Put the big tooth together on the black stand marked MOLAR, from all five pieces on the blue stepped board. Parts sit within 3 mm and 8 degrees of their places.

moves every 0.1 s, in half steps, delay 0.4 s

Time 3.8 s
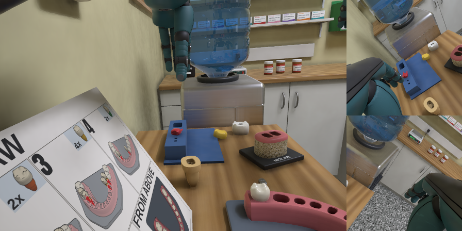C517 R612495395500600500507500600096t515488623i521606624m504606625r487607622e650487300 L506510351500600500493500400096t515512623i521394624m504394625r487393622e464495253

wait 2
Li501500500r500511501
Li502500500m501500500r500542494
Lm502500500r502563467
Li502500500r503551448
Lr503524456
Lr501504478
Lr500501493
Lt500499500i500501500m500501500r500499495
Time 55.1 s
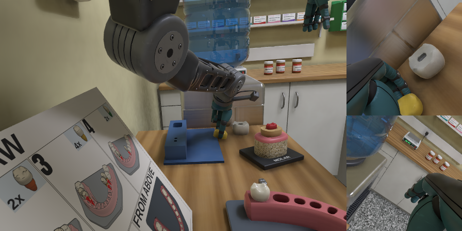C517 R616495444500600500507500600096t515488623i521606624m504606625r487607622e654487349 L538575438482598501483498401033t515478624i524430625m506430625r490460563e493499343

Lr500499497
hold
hold
Lr500499498
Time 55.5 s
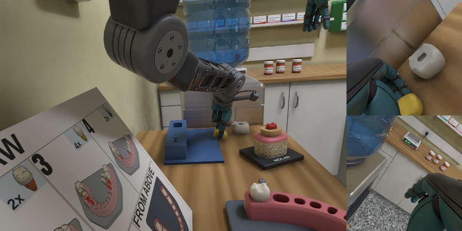C517 R616495444500600500507500600096t515488623i521606624m504606625r487607622e654487349 L538575438482598501483498401033t515479624i524431625m506431625r490460560e493499343

hold
hold
Lr499499499
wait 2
L500498500
L500494500
L500490500
L500488500
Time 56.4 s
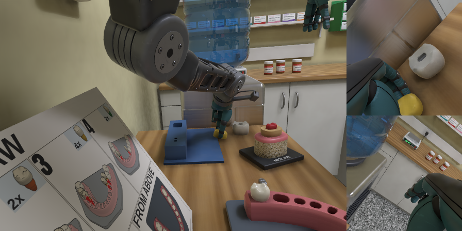C517 R616495444500600500507500600096t515488623i521606624m504606625r487607622e654487349 L538575438482598501483498401033t515479624i524431625m506431625r489457555e493499343

L500482498
L502472496
L503460492500498500500
L507450487500496498500
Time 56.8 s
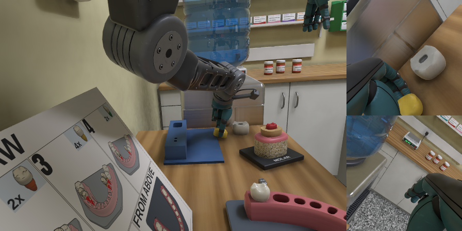C517 R616495444500600500507500600096t515488623i521606624m504606625r487607622e654487349 L539574438482598501483498401033t515479624i524431625m506431625r489457555e492499343

L513446476500492498500
L518444468502490496500
L524448461501486494500
L525452457502482496500
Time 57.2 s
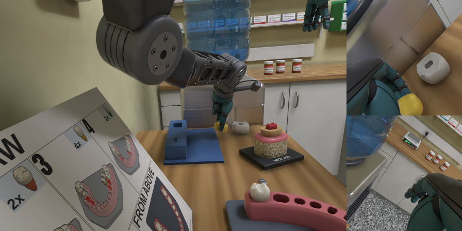C517 R616495444500600500507500600096t515488623i521606624m504606625r487607622e654487349 L539565437483598501485498401033t515479624i524431625m506431625r489457555e490499341

L531458454501480494500
L533466452499478492500e517508472
L532472448499476492500e504504485
L534474446501476494500e503502488
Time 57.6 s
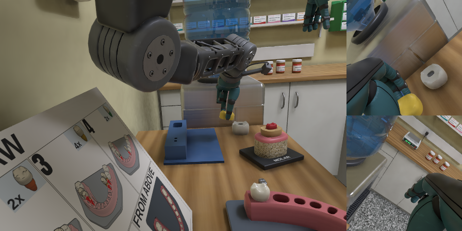C517 R616495444500600500507500600096t515488623i521606624m504606625r487607622e654487349 L543555430486599501493500400033t515479624i524431625m507431625r489457555e490500336

L536480444501476494500e503502490
L540486441501476492500e507502487
L540492443501478492500e505502493
L540498443501480492500e511504491
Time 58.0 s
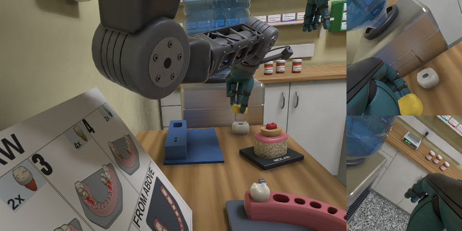C517 R616495444500600500507500600096t515488623i521606624m504606625r487607622e654487349 L550548419491600499510500401033t515479624i524431625m507431625r489457555e492502330

L533506452501484494500
L526514461500488496500
L517518474
L512516484
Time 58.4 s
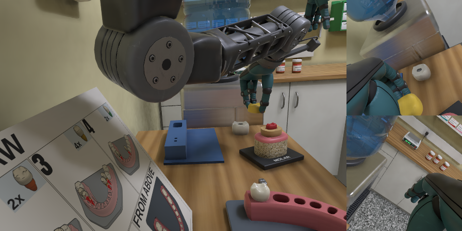C517 R616495444500600500507500600096t515488623i521606624m504606625r487607622e654487348 L560545405498600500529501404033t515479624i524431625m507431625r489457555e494503327

L505510493500500500500
hold
hold
hold
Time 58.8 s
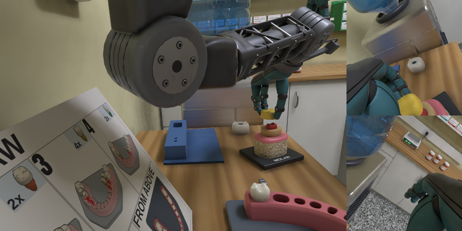C517 R616495444500600500507500600096t515488623i521606624m504606625r487607622e654487349 L564548399500600500534500406033t515479624i524431625m507431625r489457555e496504324

L502502500
L504504500
L504504500
L502504500
L500506500
L500508500
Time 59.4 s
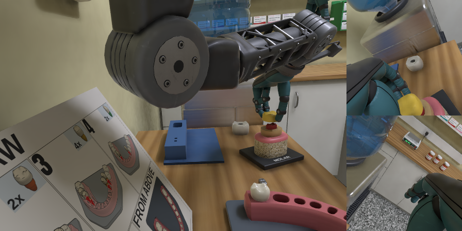C517 R616495444500600500507500600096t515488623i521606624m504606625r487607622e654487349 L565549398500600500534500406033t515479624i524431625m507431625r489457555e497504323

L500508500
L500506500
L500506500
L500506500
